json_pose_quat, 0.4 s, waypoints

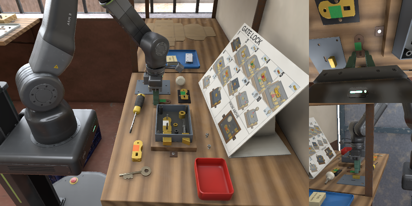R 405 164 14, 0 0 -100, 1 -100 0, 27. Camera 436 -558 537, -4 80 -60, 100 4 -1
{"arm": {"position": [0.405, 0.164, 0.014], "rotation": [0.000, -1.000, -0.004, -0.002], "gripper": 0.027}}

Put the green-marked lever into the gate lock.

{"arm": {"position": [0.405, 0.164, 0.015], "rotation": [0.000, -1.000, -0.003, -0.002], "gripper": 0.042}}
